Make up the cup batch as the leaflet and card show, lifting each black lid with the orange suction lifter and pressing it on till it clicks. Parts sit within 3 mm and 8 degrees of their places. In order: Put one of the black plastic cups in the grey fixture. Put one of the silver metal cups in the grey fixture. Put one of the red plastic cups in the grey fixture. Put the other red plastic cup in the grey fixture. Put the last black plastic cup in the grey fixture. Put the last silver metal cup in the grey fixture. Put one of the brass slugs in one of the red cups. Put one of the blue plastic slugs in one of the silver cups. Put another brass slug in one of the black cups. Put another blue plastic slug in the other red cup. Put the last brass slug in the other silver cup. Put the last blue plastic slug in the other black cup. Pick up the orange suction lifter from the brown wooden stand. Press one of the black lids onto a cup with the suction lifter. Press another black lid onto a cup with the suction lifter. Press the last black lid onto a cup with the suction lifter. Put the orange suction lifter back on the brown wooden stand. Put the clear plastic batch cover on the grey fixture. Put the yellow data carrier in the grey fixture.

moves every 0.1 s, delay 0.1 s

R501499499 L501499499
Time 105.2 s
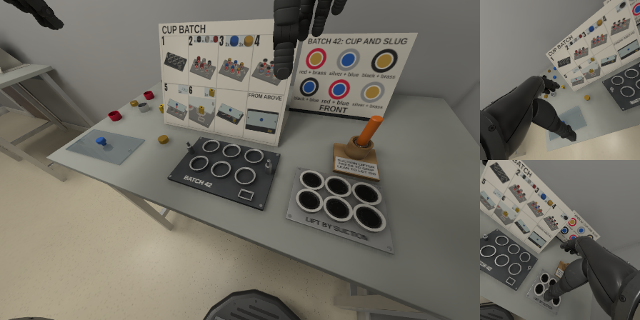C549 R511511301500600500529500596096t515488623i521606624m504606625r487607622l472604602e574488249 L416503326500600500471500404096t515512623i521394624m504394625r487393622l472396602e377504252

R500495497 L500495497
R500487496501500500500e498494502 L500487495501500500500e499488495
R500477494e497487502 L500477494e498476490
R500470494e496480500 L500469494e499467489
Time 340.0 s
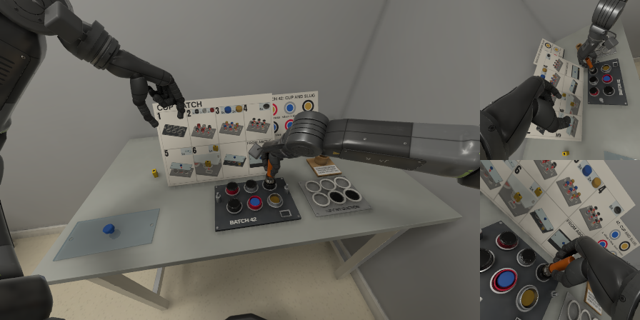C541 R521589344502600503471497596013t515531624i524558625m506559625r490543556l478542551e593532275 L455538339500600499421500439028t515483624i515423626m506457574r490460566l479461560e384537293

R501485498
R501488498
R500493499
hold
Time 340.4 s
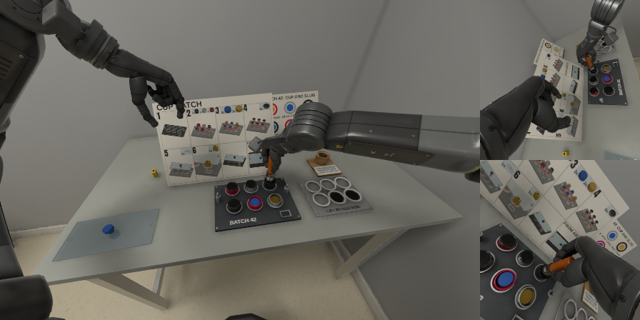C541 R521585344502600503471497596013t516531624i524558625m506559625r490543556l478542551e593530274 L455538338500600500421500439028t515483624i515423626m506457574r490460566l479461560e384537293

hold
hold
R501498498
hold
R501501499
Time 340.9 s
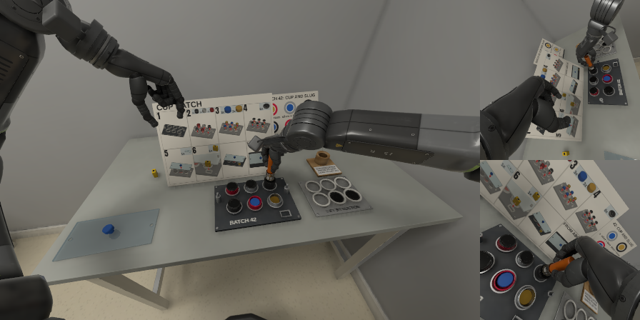C541 R521585344502600503471497596013t516531624i524558625m506559625r490543556l478542551e593530274 L455538339500600500421500439028t515483624i515423626m506457574r490460566l479461560e384537293

R502505499
R502509499499499500500
R501509499
R502507496504500501500
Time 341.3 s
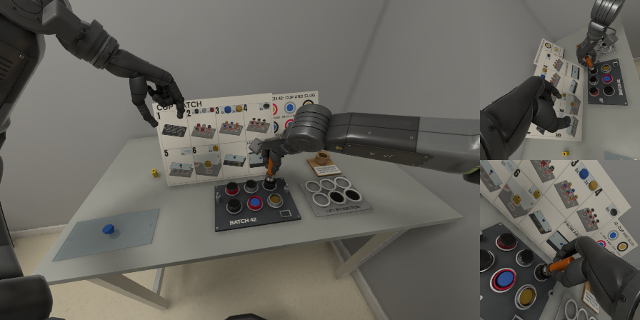C541 R521587344502600503471498596013t516531624i524558625m506559625r490543556l478542551e593532275 L455538339500600500421500439028t515483624i515423626m506457574r490460566l479461560e384537293

R503504491511501503500
R505503487517500505500
R506503485519500506500
R506505485519500506500
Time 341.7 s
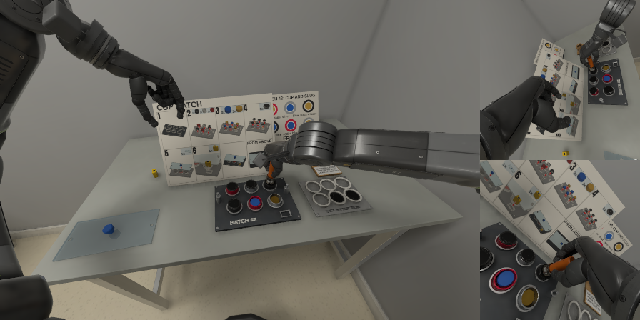C541 R522589341498598520471481594013t516531624i524559625m506559625r490543556l478542551e601536270 L455538339501600500421500439028t515483624i515423626m506457574r490460566l479461560e384537293

R505506486518500506500
R503503489514500505500e514521492
R502497493507500503500e507507495
R501490497e502494497
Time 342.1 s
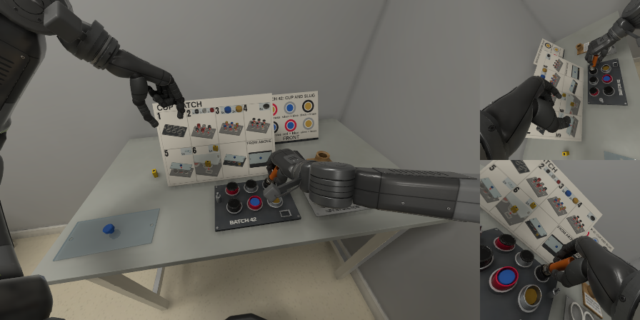C541 R523589338491591541474458587013t516531624i524559625m506559625r490543556l478542551e607543267 L455538339500600499421500439028t515483624i515423626m506457574r490460566l479461560e383537294

R502484499499501500500
R509480498496503499500
R522478496493505499500
R537480495491507499500
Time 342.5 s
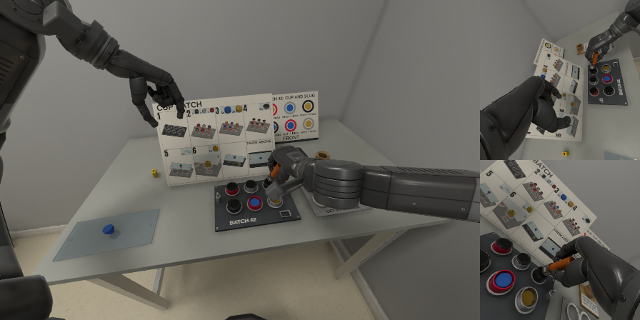C541 R525583337492592538476461589013t516531624i524559625m506559625r490543556l478542551e608536264 L455538339500600500421500439028t515483624i515423626m506457574r490460566l479461560e384537293

R549486493490509499500
R557492493488510498500
R559496492488510498500
R558499492488510498500
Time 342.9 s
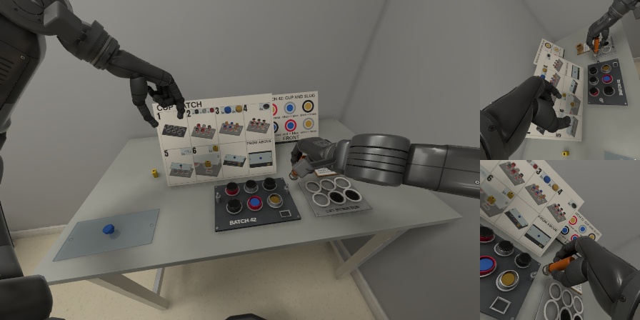C541 R545579334498597525487475596013t516531624i524559625m506559625r490543556l478542551e616531252 L455538339500600500421500439028t515483624i515423626m506457574r490460566l479461560e383537293

R557501492488510498500
R552504493488510498500e511498480
R543508495490508499500e507498486
R531512496492506499500e505502492
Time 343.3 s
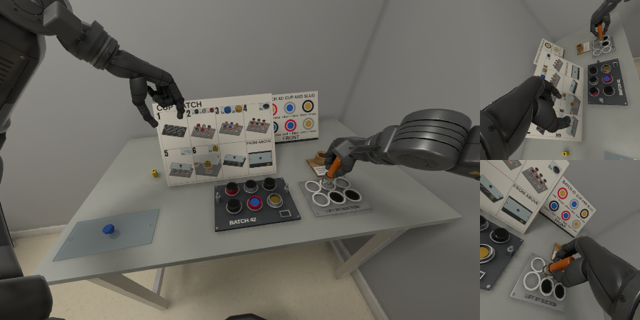C541 R567580331502600508500492600013t516531624i524559625m506559625r490543556l478542551e621530244 L455538339500600500421500439028t515483624i515423626m506457574r490460566l479461560e383537293

R518513497495504499500
R508512498497503499500t501523492
R502506499
hold
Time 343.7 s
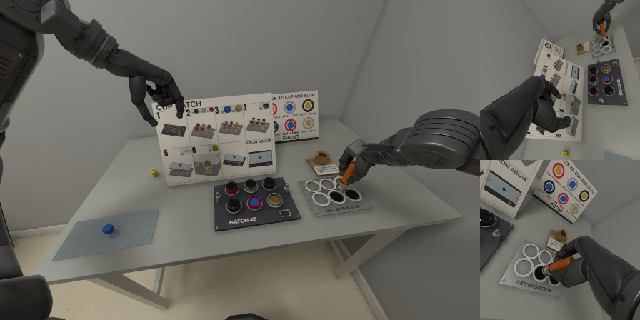C541 R574585330503600502505498600013t516531624i524559625m506559625r490543556l478542551e622532243 L455538339500600500421500439028t515483624i515423626m506457574r490460566l479461560e383537293

hold
R500499499
hold
hold
R500506499
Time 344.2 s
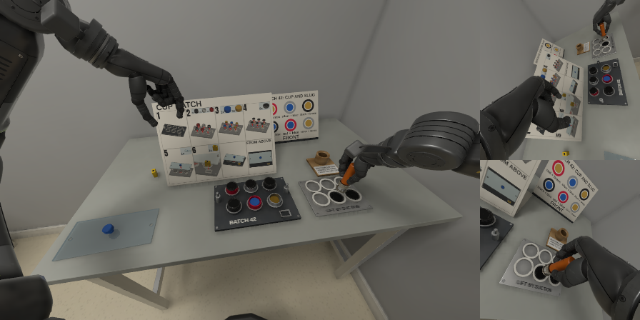C541 R574585330503600502506498600013t516531624i524559625m506559625r490543556l478542551e622532243 L455538339500600500421500439028t515483624i515423626m506457574r490460566l479461560e383537293

R500514499501500499500
R500518499
R500517499
R500515499
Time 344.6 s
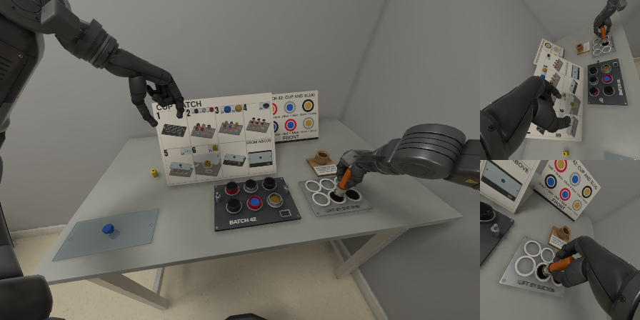C541 R574592330504600502506497600013t516531624i524559625m506559625r490543556l478542551e622535244 L455538339500600500421500439028t515483624i515423626m506457574r490460566l479461560e383537293

R500512499
R501507499
R501502499
R501495499
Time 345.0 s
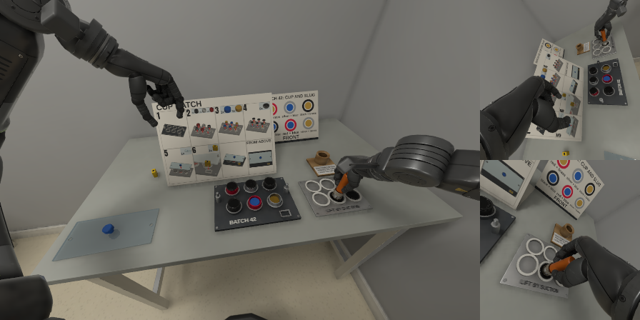C541 R574595330504600503505497600013t515531624i524559625m506559625r490543556l478542551e622536245 L455538339500600500421500439028t515483624i515423626m506457574r490460566l479461560e383537293

R500488499
R498477499500497500500
R494467499499494500500
R482463498498491499500e493481503
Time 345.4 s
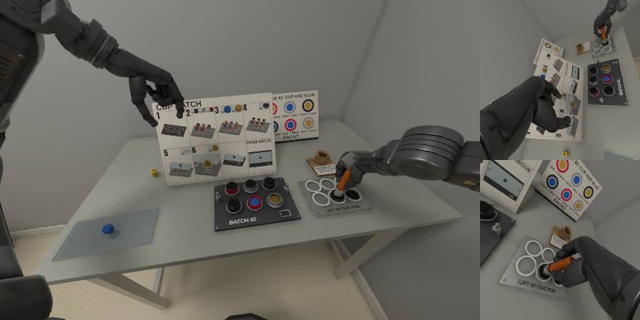C541 R573587330504600502502498600013t515531624i524559625m506559625r490543556l478542551e622533244 L455538339500600499421500439028t515483624i515423626m506457574r490460566l479461560e383537293

R469466497498488499500e488480510
R457475496498486499500e484483517
R450486496497486499500e481488523
R446493496497486499500e479489525
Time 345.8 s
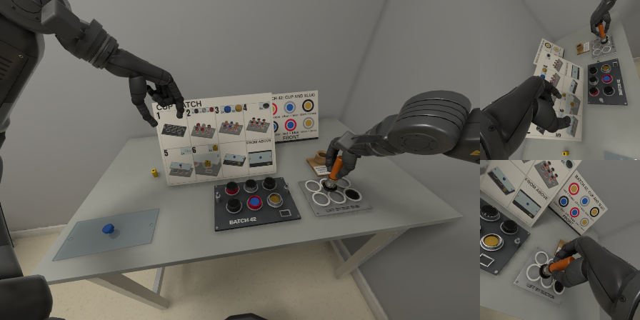C541 R557578329505600500484501599013t515531624i524559625m506560625r490543556l478542551e616527250 L455538339500600500421500439028t515483624i515423626m506457574r490460566l479461560e383537293

R447498495497486500500
R447499495497486500500
R447498496497487500500
R447499496498487499500
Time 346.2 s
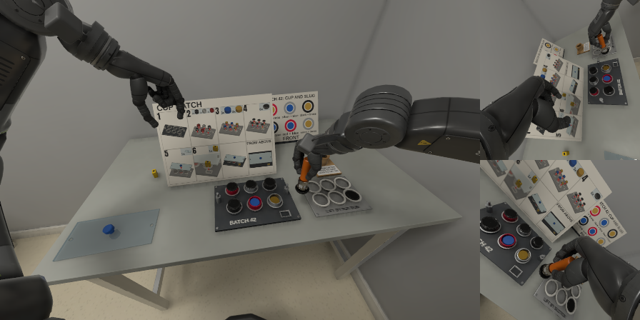C541 R535577328507600496465506594013t515531624i524559625m506560625r490543556l478542551e606524261 L455538339500600500421500439028t515483624i515423626m506457574r490460566l479461560e383537293

R447500495498486499500
R448502495498486500500e468498524
R451504495498487500500e466499523
R461509496498489500500e472503519
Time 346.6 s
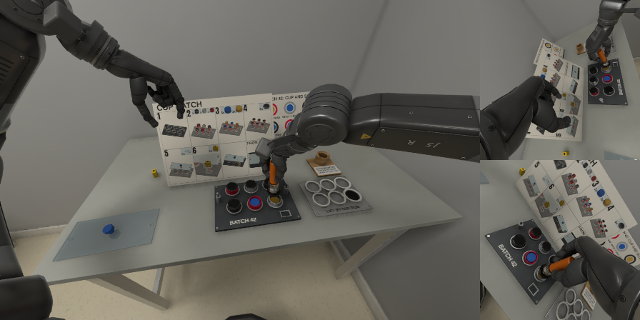C541 R514578326509599494448510585013t515531624i524559625m506560625r490543556l478542551e593523271 L455538339500600499421500439028t515483624i515423626m506457574r490460566l479461560e384537293

R470513497498491500500
R484515498499494500500i497487495m500489496
R493513498
R499509498
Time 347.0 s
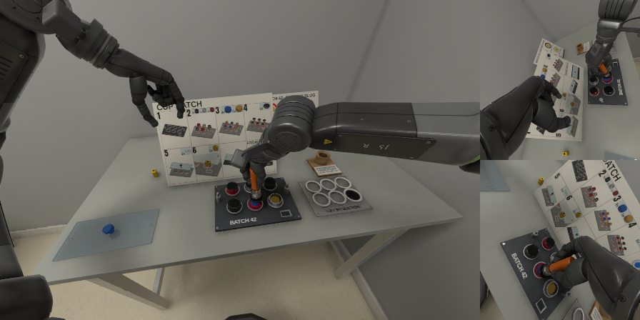C541 R506584326510599493441511580013t515531624i524559625m507560626r490543556l478542551e587526276 L456538338500600500421500439028t515483624i515423626m506457574r490460566l479461560e384537293

hold
R501500499
hold
hold
hold
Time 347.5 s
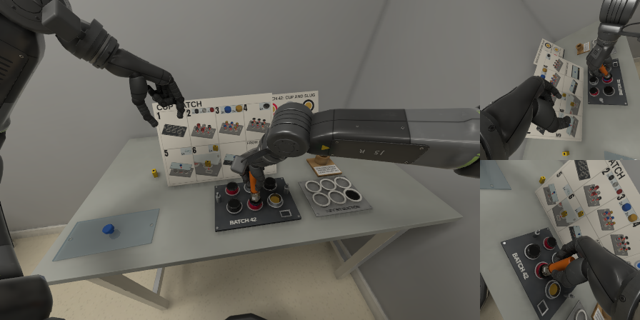C541 R506585326510599493441511580013t515531624i524559625m507560626r490543556l478542551e587526276 L455538338500600500421500439028t515483624i515423626m506457574r490460566l479461560e384537293

R500502499501499500500
R500505499502499499500
R499504500
R498501501502500501500
R500501499505500503500
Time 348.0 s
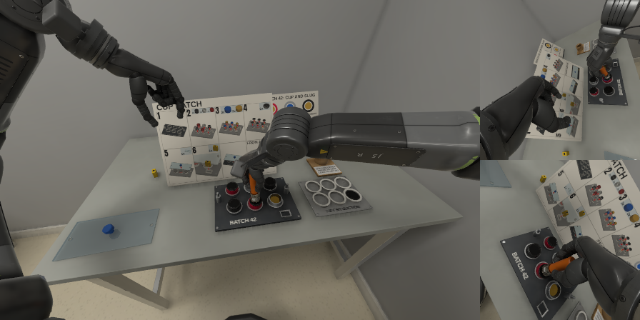C541 R505587326511599495440510579013t515531624i524559625m507560626r490543556l478542551e587527277 L455538339500600500421500439028t515483624i515423626m506457574r490460566l479461560e384537293

R503501496507500505500
R505501494507500505500
R505502493506500505500
R504505495
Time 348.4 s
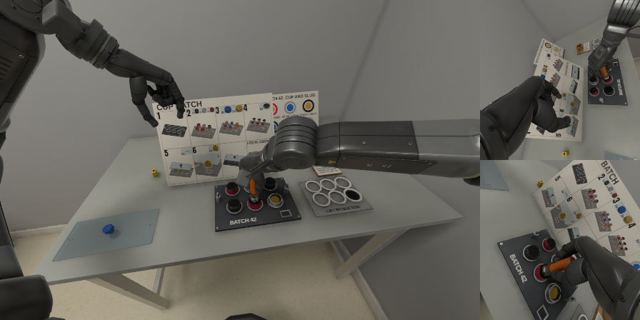C541 R506588326505600504440500580013t515531624i524558625m507560626r490543556l478542551e592529274 L455538338500600500421500439028t515483624i515423626m506457574r490460566l479461560e384537293

R502507497
R501508498
R501508498
R501508498
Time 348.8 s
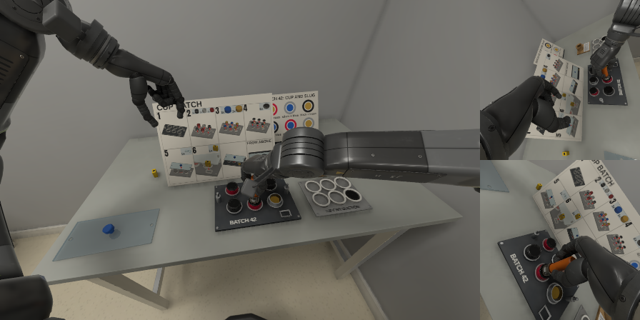C541 R506589325503600506440496580013t515531624i524558625m507560626r490543556l478542551e593530274 L455538339500600500421500439028t515483624i515423626m506457574r490460566l479461560e384537294

hold
R502502499
R502496499
R502491499
